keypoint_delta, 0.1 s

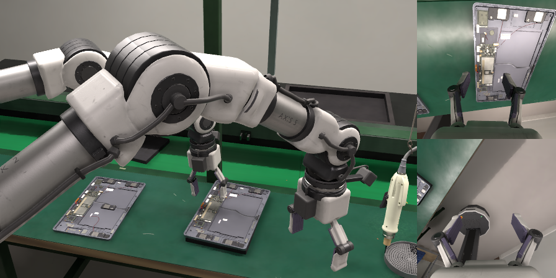R 176 576 626, 0 100 0, 50 0 -86, 96. L -10 745 1027, 10 99 -4, 93 -10 -34, 66. Camera 1574, -1 49 87, 100 2 0

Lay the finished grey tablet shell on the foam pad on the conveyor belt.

R500500500500500500500500500 L501507500499500501499500500
